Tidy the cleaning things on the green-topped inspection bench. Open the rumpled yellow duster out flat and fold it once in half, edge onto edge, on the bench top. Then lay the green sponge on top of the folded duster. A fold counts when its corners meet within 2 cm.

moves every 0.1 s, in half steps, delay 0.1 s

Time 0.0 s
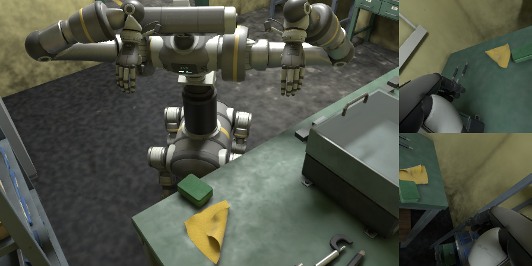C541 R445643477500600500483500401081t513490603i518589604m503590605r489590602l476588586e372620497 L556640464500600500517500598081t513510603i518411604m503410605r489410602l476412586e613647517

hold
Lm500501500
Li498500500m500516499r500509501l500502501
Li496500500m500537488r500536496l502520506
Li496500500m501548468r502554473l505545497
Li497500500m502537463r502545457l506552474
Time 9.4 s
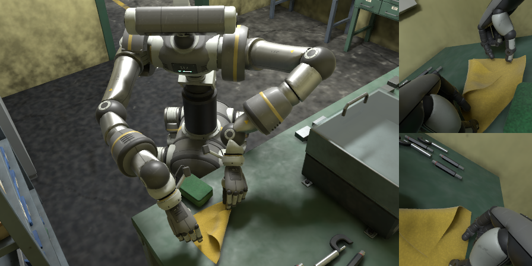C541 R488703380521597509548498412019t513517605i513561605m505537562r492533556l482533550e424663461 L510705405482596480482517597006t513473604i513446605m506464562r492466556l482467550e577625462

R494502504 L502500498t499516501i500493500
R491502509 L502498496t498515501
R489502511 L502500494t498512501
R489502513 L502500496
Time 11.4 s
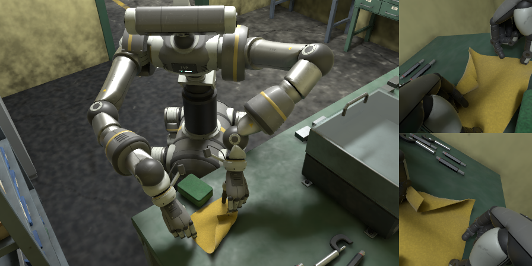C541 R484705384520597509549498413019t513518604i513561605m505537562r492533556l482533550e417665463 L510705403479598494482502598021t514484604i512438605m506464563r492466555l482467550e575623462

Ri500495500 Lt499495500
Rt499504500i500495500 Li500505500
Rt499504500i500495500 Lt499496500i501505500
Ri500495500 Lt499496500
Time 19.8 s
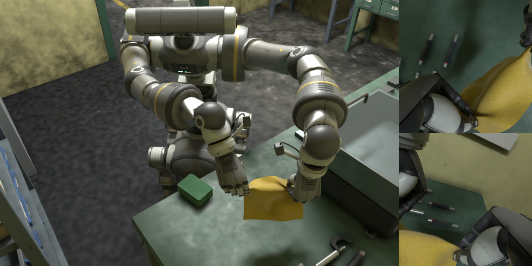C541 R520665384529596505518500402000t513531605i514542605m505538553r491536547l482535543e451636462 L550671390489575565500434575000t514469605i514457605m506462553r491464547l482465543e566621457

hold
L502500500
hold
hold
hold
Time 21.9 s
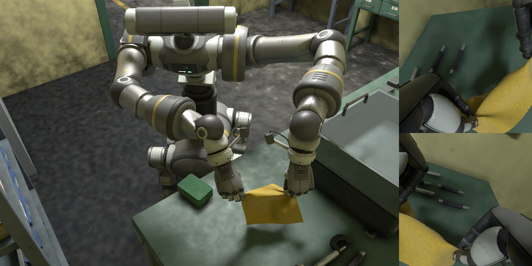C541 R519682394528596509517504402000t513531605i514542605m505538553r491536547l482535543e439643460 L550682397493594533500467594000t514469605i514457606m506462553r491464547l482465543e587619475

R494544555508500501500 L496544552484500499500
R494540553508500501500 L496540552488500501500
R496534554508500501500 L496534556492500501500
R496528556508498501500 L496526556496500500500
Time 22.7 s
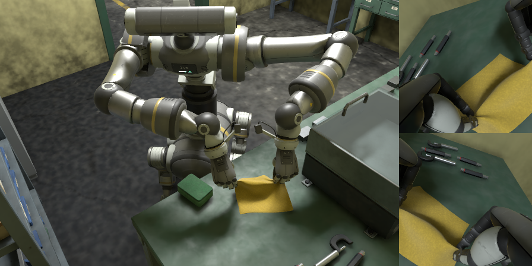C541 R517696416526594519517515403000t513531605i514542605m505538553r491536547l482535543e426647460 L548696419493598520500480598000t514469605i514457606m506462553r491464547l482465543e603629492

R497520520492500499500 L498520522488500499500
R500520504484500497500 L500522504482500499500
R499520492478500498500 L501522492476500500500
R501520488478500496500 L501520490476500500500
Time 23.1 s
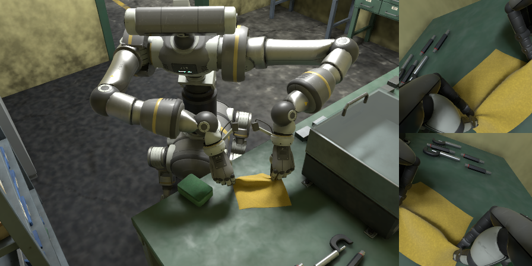C541 R516701423527595515517510402000t513531605i514542605m505538553r491536547l482535543e423649460 L547701425493599511499489599000t514469605i514457606m506462553r491464547l482465543e607637497

R501520490478500496500 L499518490478500502500
R499514492484500497500 L499516492482500501500
R500508494490500499500 L502510494488500499500
R502506498494500498500
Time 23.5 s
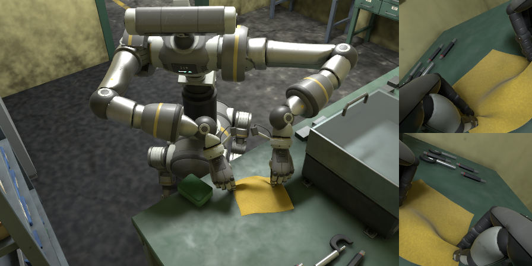C541 R517705420529596501517496402000t513531605i514542605m505538553r491536547l482535543e422652461 L547705423493600496500504600000t514469604i514457606m506462553r491464547l482465543e609644500

L500506500500500500500
hold
hold
hold
R500506500t501511496i502490496m500500501r500500501 L502506500500500500500t500492497i502509496m500500501r500500501
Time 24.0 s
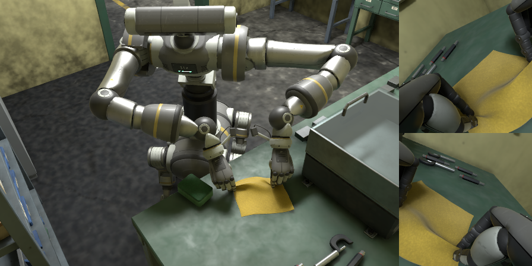C541 R517705420531595497517492402000t513531605i514542605m505538553r491536547l482535543e422652461 L547705422493599492500508600000t513469604i514456606m506462553r491464547l482465543e609644500

R500506504t500500499i500503500m500499504r500498502l500500501 L502506504t500502500i500497500m500501505r500500503l501501503
R499506508t500489500i499517501m500500505r500497505l500499504 L501506508498500500500t499512500i498484500m500499506r500502507l501502504
R499504512498500500500t499485500i498520500m500498507r500499505l501498506 L499506510t499516501i498483500m500501508l500501504
R499502514t499482500i498518499m500499506r500499504 L499504514t499519501i499484500m500500505
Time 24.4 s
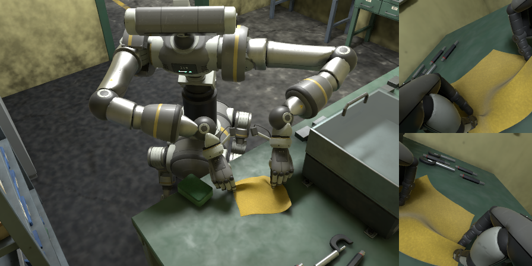C541 R516705421531595497517491402002t514529604i514550606m505537557r492534550l482534545e422653461 L547705423493599491500509600002t513470603i513449606m506463558r491466552l482467546e610646501

R499504514498500500500t498484499i499509499m500500504l500499503 L499504516498500498500t499518501r500501502l500500501
R499506512498500500500t498488499i499502500m500501502r500500502 L501506516t499515500i500498499m500500502r500500502l500500501
R499504514498500500500t498490500r500500502l500500501 L501506514498500500500t499513500l500500501
R499500512i500499500 L501502514l500500501
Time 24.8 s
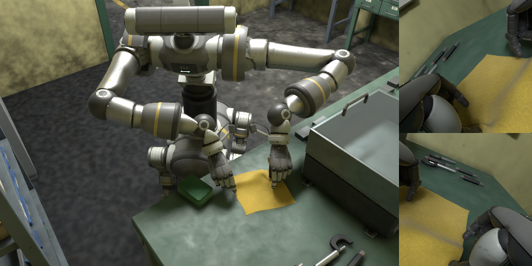C541 R516705423531595495517489402022t514515603i512563605m505536562r492533553l482533549e421653461 L547705426493599489500511599020t513483604i513437606m506463562r491467555l482467548e611651504

R497494510r500500502 L503496512502500500500l500500501
R490478503504500502500t498497501r500500501 L508480505506500500500
R483458493508500501500t499501501 L512460497508500499500t500501501l501500501
R477444484510500501500t500506500 L517446487510500499500t500494501
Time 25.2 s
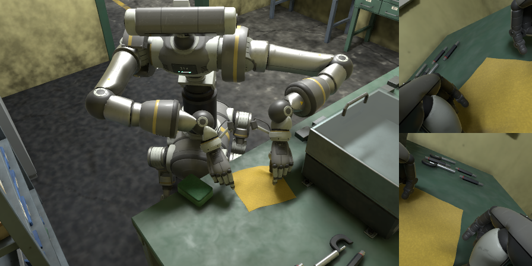C541 R515702425530595497517491402028t512509604i512562605m505537562r492534555l482533550e419651461 L548702428493599491500509600030t512493604i513438605m506463563r491466556l481467549e611657508

R472444476512500503500t501507500 L519444481512500499500t501492500
R474456476510500503500 L517456481512500501500
R483472483508500501500 L511470485t500496500
R491488491 L506486494504500500500t500498500
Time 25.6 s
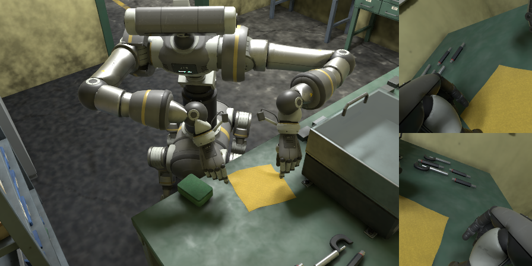C541 R509691421529596504517499402022t512515604i512563605m505537562r492534555l482533550e416644462 L552691425493600499499501600022t513486604i513438605m506463563r491466556l482467549e611652506

R498496496
hold
hold
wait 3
L498502500
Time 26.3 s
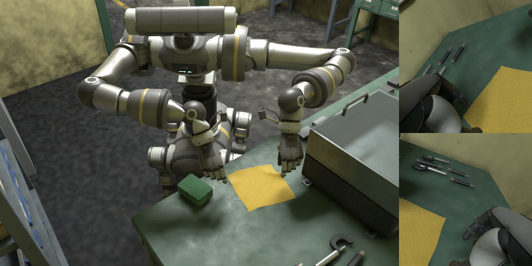C541 R509690420529596505517500401021t512516604i512563605m505537562r492534555l482533550e415643462 L552690424493600500500500600021t513484604i513438605m506463563r491466556l482467549e611650505

hold
hold
hold
R506504500500496498500 L502504502500496500500
R512508499500494498500 L502508504500490498500
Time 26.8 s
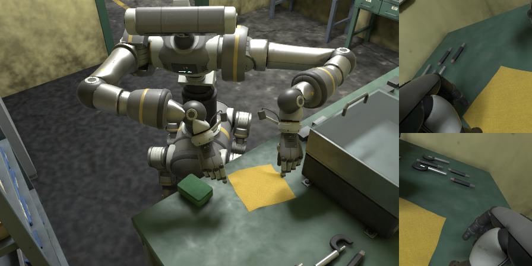C541 R509690420529596505518500402021t512516604i512563605m505537562r492534555l482533550e415643462 L552690424493600500499500600021t513484604i513438605m506463563r491466556l482467549e611650505

R520514497500490498500 L503514508500482496500
R528518496500486496500 L503518510498474494500
R534522496500484496500 L503522514500470494500
R536524495500484496500 L503524514500470494500
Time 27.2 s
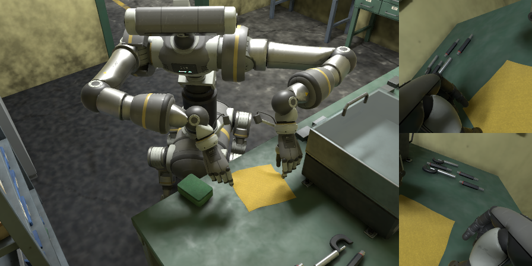C541 R514693420531595508526499403021t512516604i512563605m505537562r492534555l482533550e417645462 L553693426496600498484501599021t513484604i513438605m506463563r491466556l482467549e611648504

R532526496500486496500 L505526512500472494500
R526528498500488496500 L503526510502478496500
R516530499 L500528506502486498500
R508530499500498498500 L500530502500494498500
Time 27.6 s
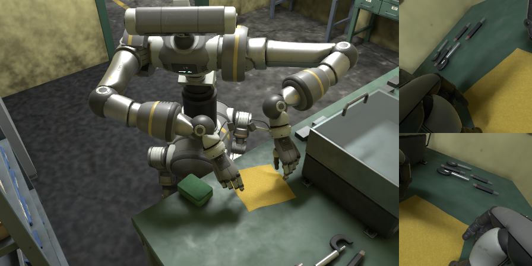C541 R520699419532594511535499406021t512516604i512563605m505537562r492534555l482533550e422650461 L553699429500600499466501594021t513484604i513438605m506463563r491466556l482467549e609642500

R502528500 L500530500500498498500e495500490
R500528500e502508500 L500526500
R500522498e502504500 L500520500
R500510498 L500512500
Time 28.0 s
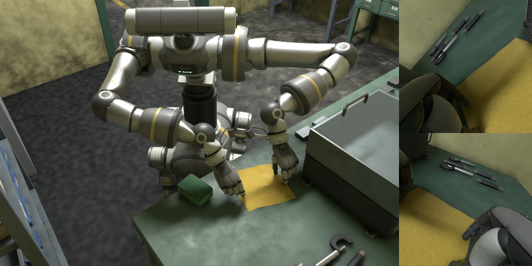C541 R521705419533594511536498407021t513516604i512563605m505537562r492534555l482533550e423654460 L553705429501600499464502593021t513484604i513438605m506463563r491466556l482467549e608641497

R498508500
L502508500
hold
hold
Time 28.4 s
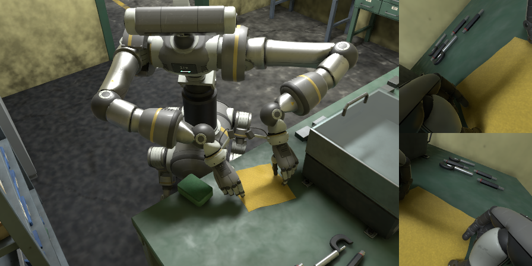C541 R521705419533594511536498407021t514516604i512563605m505537562r492534555l482533550e423654460 L553705429501600498464502593021t513484604i513438605m506463563r491466556l482467549e607640496

Rt499500500i500499500
Rt499503500i500495500 Lt500496500i500504500
hold
Rt499503500i500495500
Rt499503500i500495500 Li500504500
Rt498503500i500495500 Lt500497500
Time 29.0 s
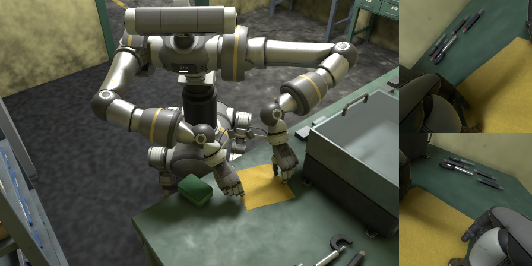C541 R521705419533594511536498407017t514518604i513558605m505537562r492534555l482533550e423654460 L553705429501600499464501593017t513482604i513441605m506463563r491466556l482467549e607640496

Rt498503500i500495500 Lt500497500i500504500
Rt498503500i500495500 Li500504500
Rt498504500i500495500 Lt500497500i500504500
Ri501495500 Lt500497500i500504500
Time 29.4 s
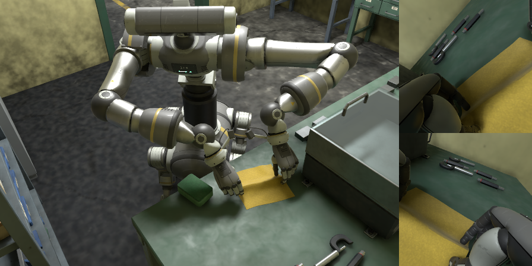C541 R521705419533594511536498407012t514521604i513553605m505537562r492534555l482533550e423654460 L553705429501600499464502593013t512480604i513445605m506463563r491466556l482467549e608640496

Rt499504500i501495500 Lt500496500i500504500
Rt499504500i501495500 Li500504500
Ri500495500 Lt500497500i500504500
Rt498504500i500495499 Lt500497500i500504500
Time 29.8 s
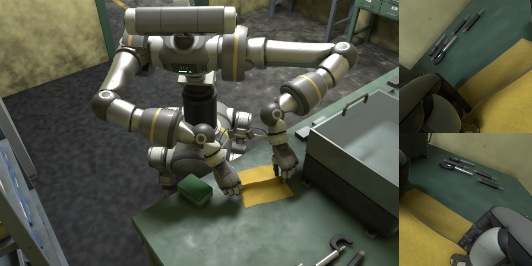C541 R521705419533594511536498407006t514524604i514548606m505537562r492534555l482533550e423654460 L553705429501600498464502593009t512478604i513449605m506463563r491466556l482467549e608640496

Rt498504500i500495499 Lt500497500i500504500
Rt498504500i501496499 Lt501496500i501505500
Rt498504500 Li501505500
Rt498505500i500497499 Lt501496501i501505500
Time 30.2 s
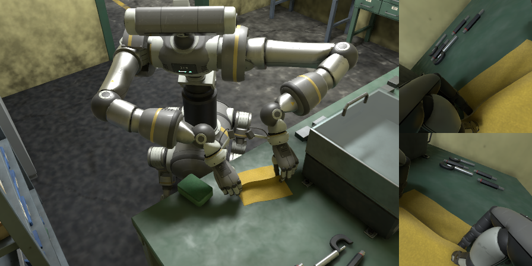C541 R521705419533594511536498407000t514528604i514543605m505537562r492534555l482533550e423654460 L553705429501600498464502593004t512475604i514453605m506463563r491466556l482467549e608640496

Rt498506500i500496499 Li500504499
Rt498501500 Lt500496500i500505498
Rt498503499i500498499 Lt500494500
R500508498t499511497i501491497m500500499r500500499
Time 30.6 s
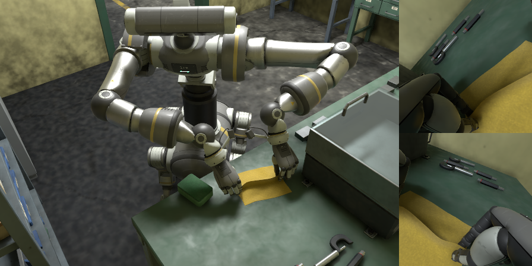C541 R521705419533594510536498407000t514529605i514543606m505537562r492534555l482533550e423654460 L553705429501600498464502593000t512472605i514458605m506463563r491466556l482467549e608640497

Rt500518494i503485494m500500497r500500497l500500498 Lt501492497i501505498m500500499r500500499
Rt501522491i504481491l501500498 Lt502485495i503513495m500500497r500500497l500500498
Rm500500497 Lt503480491i504519491
Rm500500497r500500498l501500498 Lt502480492m500500497
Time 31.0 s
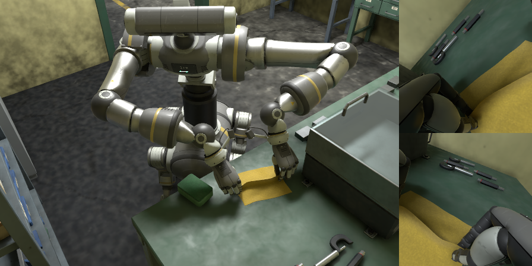C541 R521705419533594510536498407000t514530605i514542605m505537560r492534553l482533548e423654460 L553705429501600498464502593000t512470605i514458605m506463562r491466555l482467549e608640496

Rr500500498 Lm500500497r500500498l501500498
Rm500500497r500500498l500500498 Lr500500498
Rr500500498l500500498 Lm500500497r500500498l501500498
R500506498t500520493i503482492m500500498r500500498 Lt502480493i503516493r500500498l500500498
R500502496t500519493i503484493m500500498r500500498l500500498 L502504498502502500500t502482494i503514494m500500497r500500498
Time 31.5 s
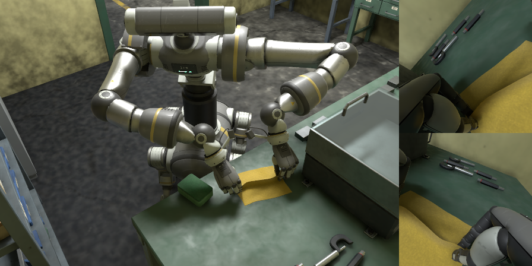C541 R521705419533594510536498407000t514530605i514542605m505537555r492533550l482533546e423654460 L553705429501600498464502593000t512471605i514459605m506463557r491466551l483467546e608640496

R502494494t500517494i503485494m500500498r500501498 L502496496502504500500t502483494i503513494r500500498l500500498
R503480492502504502500i502486494m500501498l500501498 L501482492502510502500t502481494i503513494m500500498r500499498l500499498
R503466490502506500500t500516495 L501468486500514502500t502482494m500499498
R503462484502506500500r500501499 L501462480500514500500t502483495i503513495
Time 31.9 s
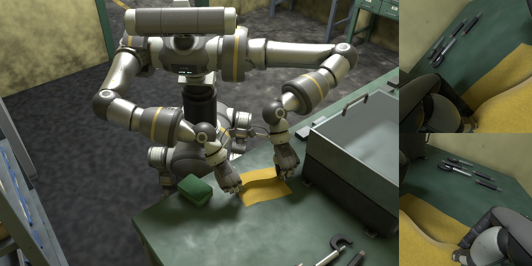C541 R521702418532594511534499406000t514529605i515542605m505537553r492534548l482534544e424653460 L554702427500600499469500595000t512471605i514459605m506463554r492466549l482466543e608642498

R502466476502506500500l500501499 L502464474502512500500r500499499l500499499
R504468468502506500500i501486494 L503468464502510500500
R506470466500504500500i501486494r499501499l500501500 L507472459500506500500r500499499
R505472462500504500500 L507472455500504500500r500499499
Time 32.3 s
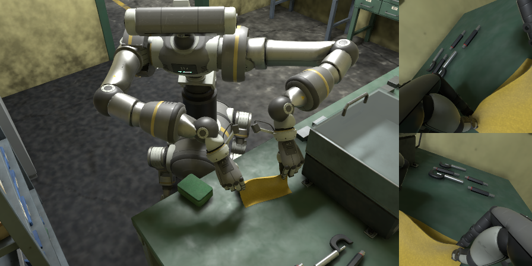C541 R522695413533594511530500405000t515530605i516543606m505538553r492535547l482535543e426648460 L554695422500600500476500597000t512470605i514459605m506462553r492465548l482465543e608639498

R505474460500506500500 L507474455500504500500
R505478460i500487494r500501500 L507478453500504500500t502484495
R505484460500504500500 L507484455500504500500
R505490460500504500500 L505490456500504500500i502512495
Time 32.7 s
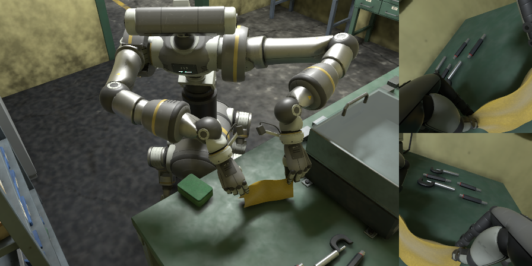C541 R523689403533594509527500404000t514531605i518542606m505538553r491536547l482535543e431646460 L556689411500600500480500598000t512470605i514459605m506462553r492464547l482465542e604631493

R507494459498504500500i497488495 L507494455500504500500
R505496462498504500500 L507496455500504500500
R504498466500504500500t503512496 L505496462498504500500
R502498476500504500500i495491496 L504496472
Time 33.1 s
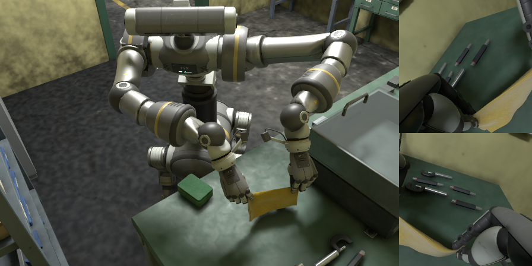C541 R524687395533594508524500403000t510535604i521539605m505538553r491536547l482535543e438647460 L557688401500600500483500599000t513470606i517460605m506462553r492464547l482465542e600626488

R503500484t504511496 L503498482500502500500
R501500492
Ri497490495
hold
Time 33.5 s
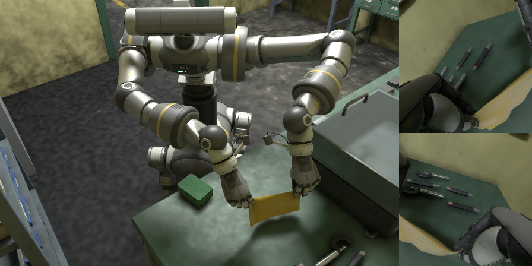C541 R525687392533594507523500403000t507535604i519540605m505538553r491536547l482535543e442647460 L557687398500600500484500599000t513470606i518460605m506462553r492464547l482465542e598624485

Ri498489495
Rt507510497
hold
R498502504 L500504504
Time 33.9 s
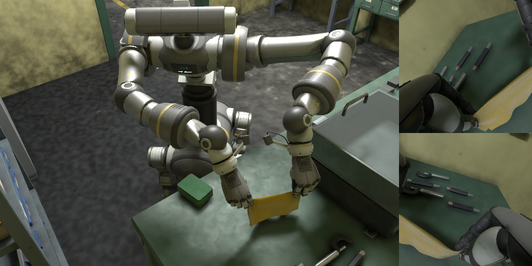C541 R525687392533594507523500403000t506536603i516541605m505538553r491536547l482535543e442647460 L557687398500600500484500599000t513470606i518460605m506462553r492464547l482465542e598625485

R497504512 L499506512
R494510525498500500500 L496510524498500500500
R493516537496500500500 L493514537496500500500
R489522545496500498500 L493520547494500498500
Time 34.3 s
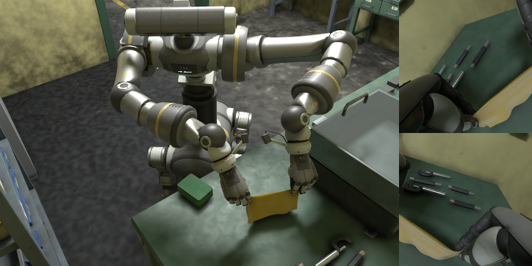C541 R524689396533594506523498403000t506536603i516541605m505538553r491536547l482535543e439647460 L557689402500600499484501599000t513470606i518460605m506462553r492464547l482465542e599626487

R490524549494500498500e454522499 L492524551494500498500
R490528549492500499500e458530501 L490528549492500499500
R489530547492500499500e462524503 L491530547492500499500
R491530545490500499500 L493530545490500499500
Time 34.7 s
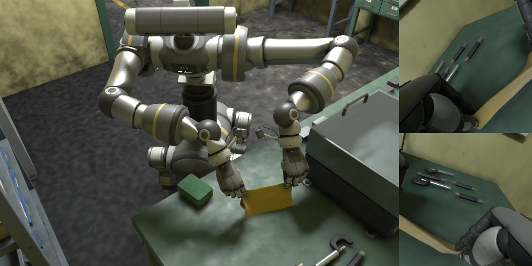C541 R522694406535594501522493403000t506536603i516541605m505538553r491536547l482535543e429650460 L555694412501600493484507599000t513470606i518460605m506462553r492464547l482465542e605633493

R491532543488500497500 L493532543488500499500
R493532537488500497500 L493532539488500497500
R492528535488500497500 L492528535488500497500
R494524530488500497500 L494524530488500499500
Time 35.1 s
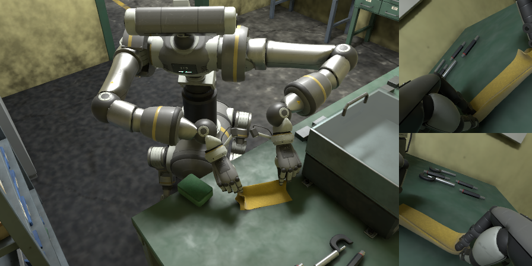C541 R520700414537593492522483404000t506536603i516541605m505538553r491536547l482535543e423655461 L553700421503599484484516597000t513470606i518460605m506462553r492464547l482465542e609644500

R494518527490500499500 L496518526488500499500
R495512518494500498500 L497512518492500499500
R497506510496500498500 L499508510496500498500
R498504506 L498504506
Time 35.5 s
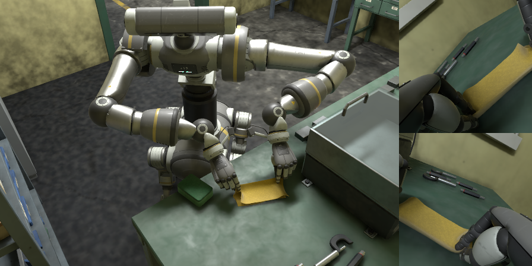C541 R519703419538591486521477405000t506536603i516541605m505538553r491536547l482535543e419660461 L552704426504597477485523596000t513470606i518460605m506462553r492464547l482465542e611652504

hold
hold
hold
Rt508507498i500491496m500500501r500500501l500499501 Lt500488496i498509496m500500501r500500501l500500501
Rt507497500i498503499m500499504r500500503l500500502 Lt500498498i498499499m500501504l500501503
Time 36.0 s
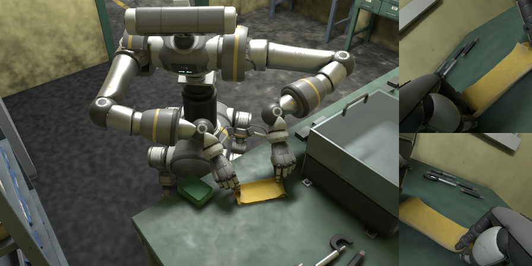C541 R519704420539591486521476405000t506536603i516541605m505538553r491536547l482535543e419660462 L552704426504597477485524596000t513470606i518460605m506462553r492464547l482465542e611652505

Rt507488501i497514501m500499506r500498504l501498506 Lt500507499i497485501m500501507r500501504l501502506
Rt507486501i497517500m500500505r500498506l500499503 Lt501509499i498483500m500500505r500502507l500501504
Rt505487501i496516500m500500505l500499502 Lt501510500i498483500m499500505
Rt501494500i498507500m500500504r500499504l500500501 Lt500505500i498493500m499500502l500500501
